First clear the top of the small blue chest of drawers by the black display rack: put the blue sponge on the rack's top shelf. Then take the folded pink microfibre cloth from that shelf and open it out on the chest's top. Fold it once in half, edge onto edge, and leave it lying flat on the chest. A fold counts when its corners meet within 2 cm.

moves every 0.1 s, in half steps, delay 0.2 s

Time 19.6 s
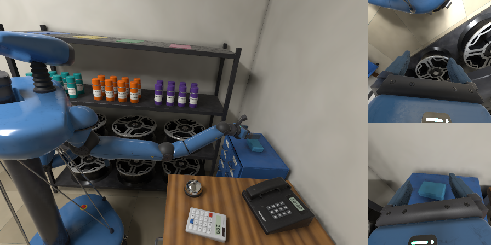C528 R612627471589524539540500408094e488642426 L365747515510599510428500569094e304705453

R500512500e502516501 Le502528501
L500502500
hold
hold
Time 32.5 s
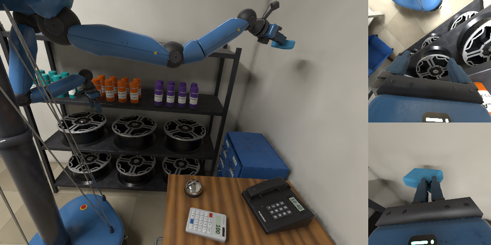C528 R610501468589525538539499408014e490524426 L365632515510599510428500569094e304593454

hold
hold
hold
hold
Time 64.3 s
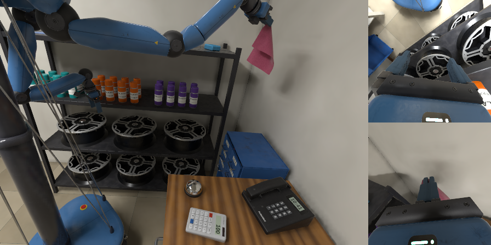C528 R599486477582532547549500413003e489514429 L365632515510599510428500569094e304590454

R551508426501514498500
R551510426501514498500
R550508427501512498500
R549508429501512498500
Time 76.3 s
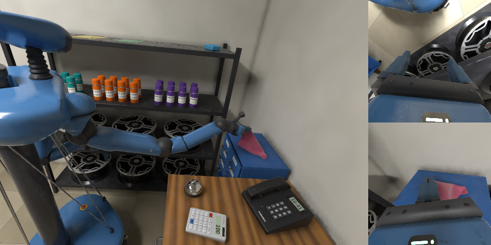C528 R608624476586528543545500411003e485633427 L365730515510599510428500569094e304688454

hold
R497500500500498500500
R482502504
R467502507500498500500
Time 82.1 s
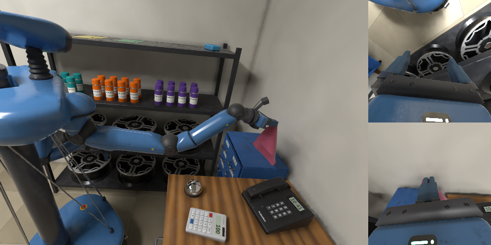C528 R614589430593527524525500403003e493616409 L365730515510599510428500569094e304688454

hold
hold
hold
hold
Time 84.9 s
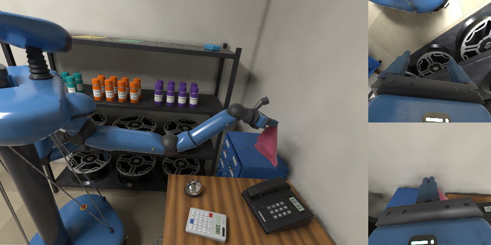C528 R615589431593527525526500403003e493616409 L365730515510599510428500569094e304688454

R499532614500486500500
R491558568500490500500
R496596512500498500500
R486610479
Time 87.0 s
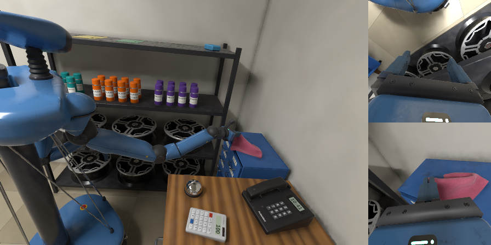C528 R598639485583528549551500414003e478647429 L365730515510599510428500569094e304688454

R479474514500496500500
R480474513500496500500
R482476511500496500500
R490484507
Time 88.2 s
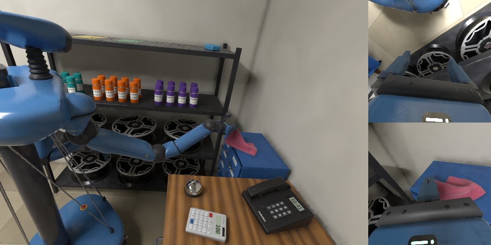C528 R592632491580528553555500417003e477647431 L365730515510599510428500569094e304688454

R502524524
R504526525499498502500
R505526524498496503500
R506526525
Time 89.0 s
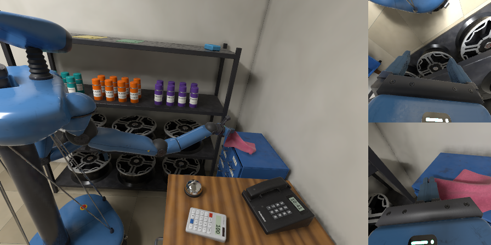C528 R594644503577532556559500419003e478640437 L365730515510599510428500569094e304688454

hold
hold
R507464480501502498500
R515430461502504497500
R516414452502506497500
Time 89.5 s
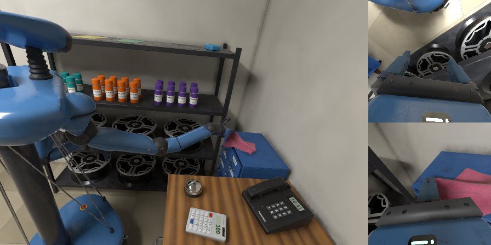C528 R594645504577532556559500419003e478640437 L365730515510599510428500569094e304688454

R517416455502506497500
R518418453502506497500
R519418452501508498500
R519420452501508498500
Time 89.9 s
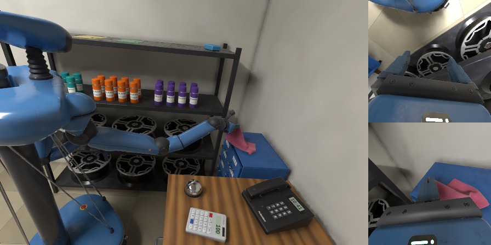C528 R598628494579530553555500417003e481637434 L365730515510599510428500569094e304688454

R520418450501508498500
R520422450501508498500
R520424447500508500500
R521430446500508500500
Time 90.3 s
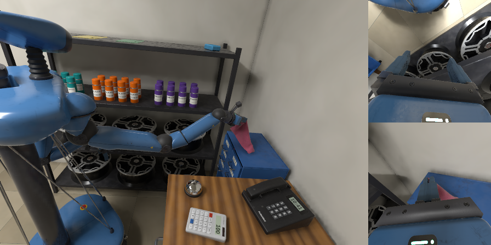C528 R602608482583528548550501413003e487627430 L365730515510599510428500569094e304688454

R519436444500508500500
R519446442500508500500
R516456439500508500500
R515466436500508500500
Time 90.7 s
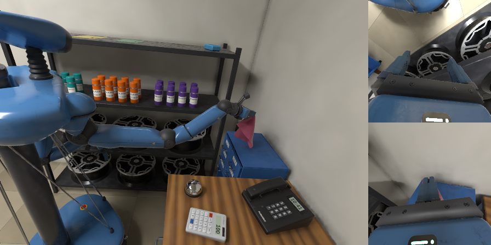C528 R606595472586528544545501411003e489619426 L365730515510599510428500569094e304688454

R514478435500510500500
R513488432498510499500
R512494431498510499500
R512496431501508498500
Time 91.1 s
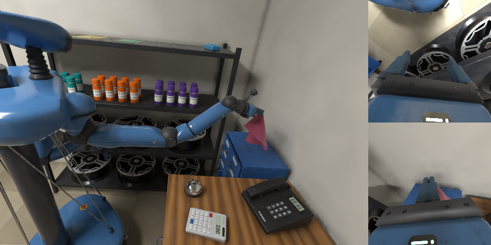C528 R610587456589528537539500408003e492614419 L365730515510599510428500569094e304688454

R510498430500510500500
R510498430500510500500
R510498430500510500500
R510498430500510500500
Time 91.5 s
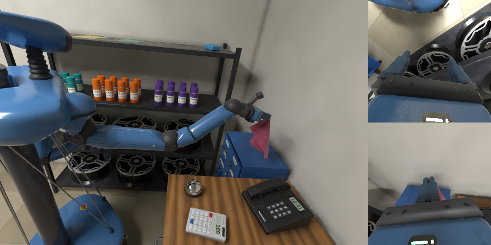C528 R612587443591528532533500406003e493615414 L365730515510599510428500569094e304688454

R512498431500510500500
R510498430500510500500
R510496430500508500500
R510496430500508500500
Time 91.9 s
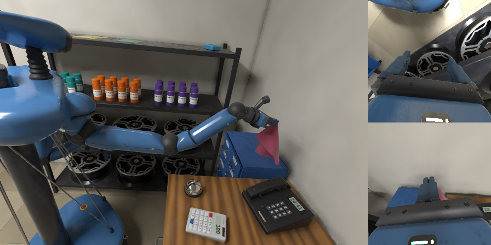C528 R614587427593528525526500403003e494615408 L365730515510599510428500569094e304688454

R509498434500510500500
R505500461
R502500487
hold
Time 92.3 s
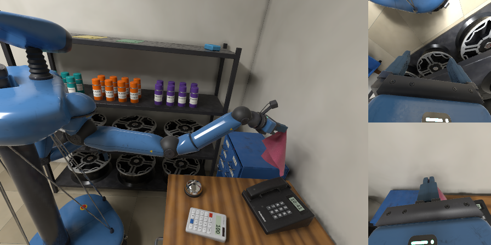C528 R616586412594528519520500402003e494614401 L365730515510599510428500569094e304688454

hold
hold
hold
hold
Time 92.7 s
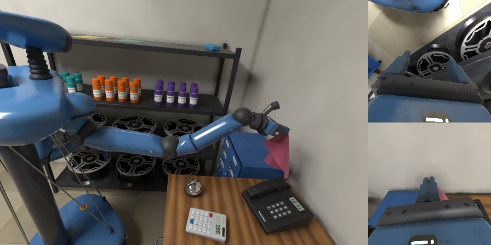C528 R617587410594528518519500402003e494613400 L365730515510599510428500569094e304688454

hold
hold
hold
hold
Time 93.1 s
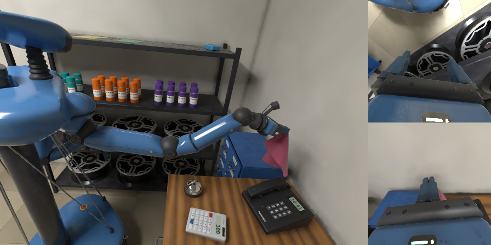C528 R617587410594528518519500402003e494613400 L365730515510599510428500569094e304688454

hold
hold
hold
hold
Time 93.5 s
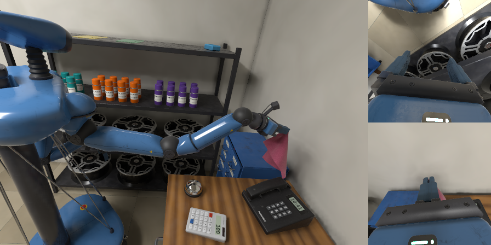C528 R617587410594528518519500402003e494613400 L365730515510599510428500569094e304688454

hold
hold
hold
hold
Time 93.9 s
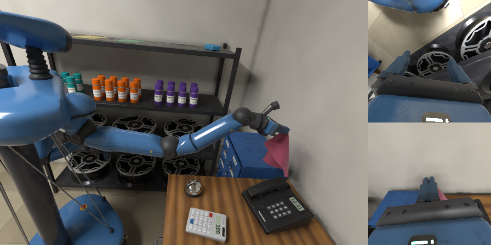C528 R617587410594528518519500402003e494613400 L365730515510599510428500569094e304688454

hold
hold
hold
hold
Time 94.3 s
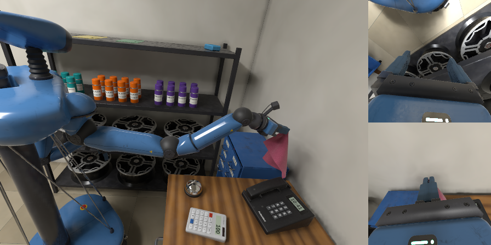C528 R617587410594528518519500402003e494613400 L365730515510599510428500569094e304688454

hold
hold
hold
hold
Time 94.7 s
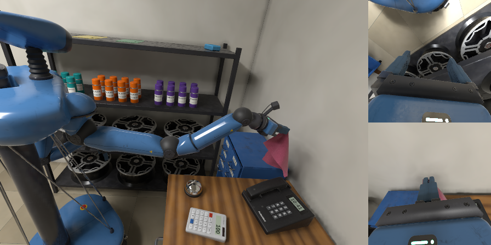C528 R617587410594528518519500402003e494613400 L365730515510599510428500569094e304688454

hold
hold
hold
hold
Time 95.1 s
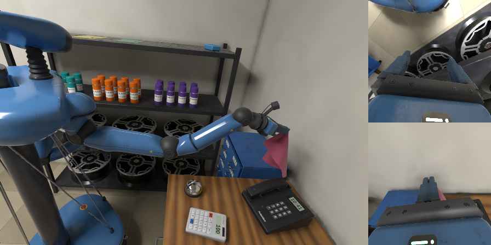C528 R617587410594528518519500402003e494613400 L365730515510599510428500569094e304688454

hold
hold
hold
hold
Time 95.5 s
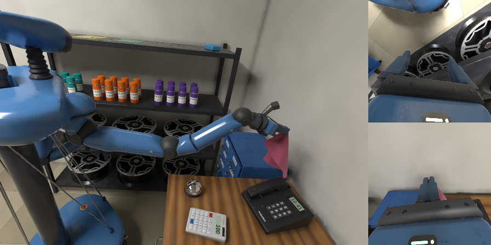C528 R617587410594528518519500402003e494613400 L365730515510599510428500569094e304688454

R521528546500496500500
R544556591500490500500
R539562617500488500500
R512550627500486500500
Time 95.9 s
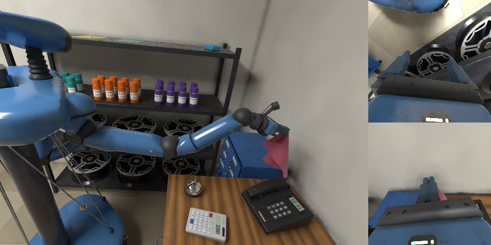C528 R619589414594528519520500402003e494612402 L365730515510599510428500569094e304688454

R495546584501490498500
R494554495501500498500
R487574448500504500500
R468596456
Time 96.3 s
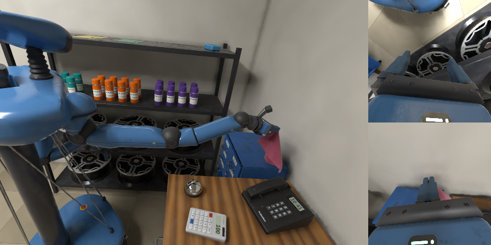C528 R623601437592528527529500404003e494610412 L365730515509599510428500569094e304688454

R452606487
R443602542500494500500
R440586595500488500500
R460560620500484500500
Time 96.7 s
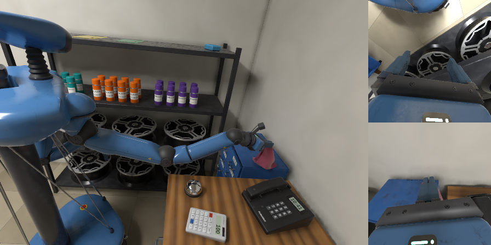C528 R617621429592528526527500404003e489634408 L365730515509599510428500569094e304688454

R484532621500484500500 L500500500
R504504601500486500500
R513486575500490500500
R510484540
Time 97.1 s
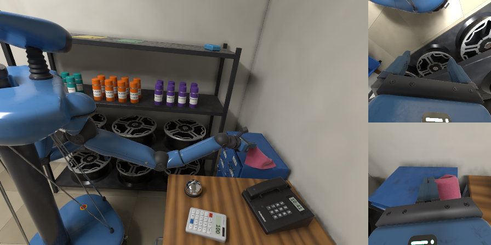C528 R609634452589528535537500407003e482645417 L365730515510599510428500569094e304688454

R503494512
hold
hold
R497498498
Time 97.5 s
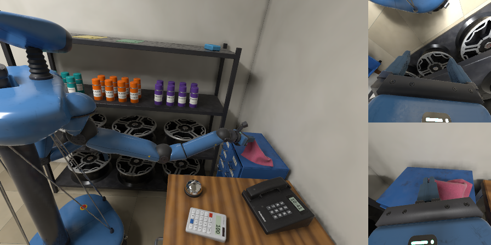C528 R611632463588528539541500409003e485638421 L365730515510599510428500569094e304688454

R485498486
R474496475
R467494470500502500500
R467494470
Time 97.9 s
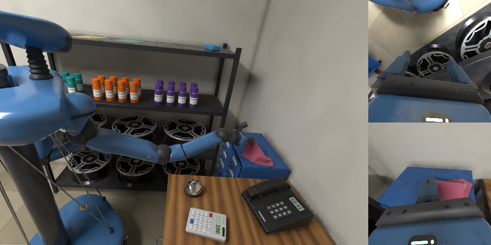C528 R609632461588528539541500409003e483643420 L365730515510599510428500569094e304688454

R470496470502502501500
R471496468
R473498467499502502500
R477498468
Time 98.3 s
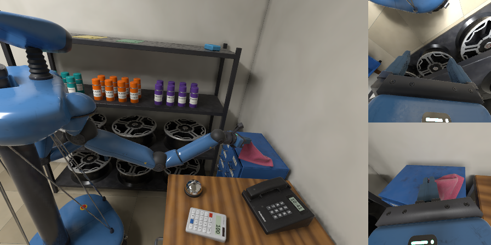C528 R602631454588528538539501408003e479651416 L365730515510599510428500569094e304688454

R487496480
R495498494
R500500500
hold
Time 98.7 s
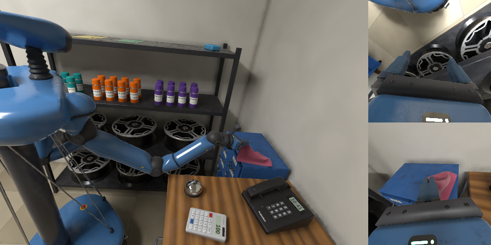C528 R597631449588529537539500408003e477654414 L365730515510599510428500569094e304688454

hold
hold
R513500500
R528502499500502500500
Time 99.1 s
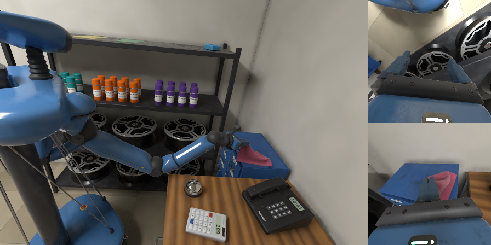C528 R598631449588529537538500408003e477654414 L365730515510599510428500569094e304688454

R534502498
R534502498500504500500
R534502498
R533502500500502500500
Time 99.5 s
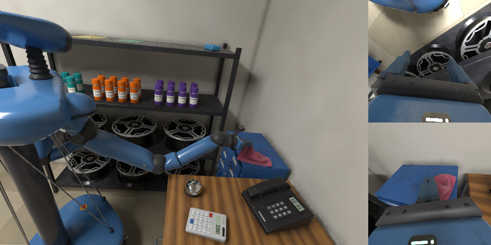C528 R604632448589529536537500407003e480650415 L365730515510599510428500569094e304688454

R531502499500502500500
R530502497500502500500
R518500499500502500500
R506500499
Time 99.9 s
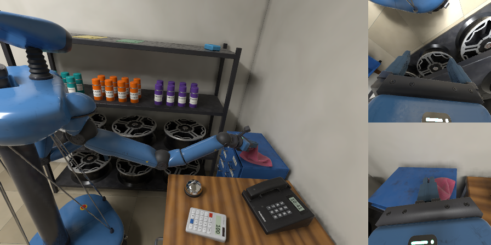C528 R612632448589529534536500407003e485641415 L365730515510599510428500569094e304688454

hold
hold
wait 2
R494516505498500503500
R487532508498498506500
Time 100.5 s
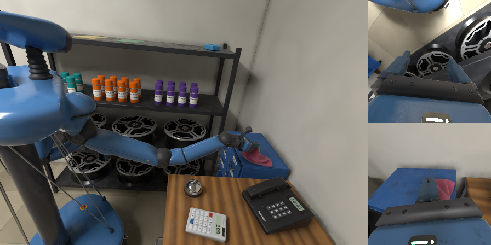C528 R613632448590529534535500406003e485641415 L365730515510599510428500569094e304688454

R486538509498498506500
R487536508498498506500
R487534508497498508500
R488532503497500508500
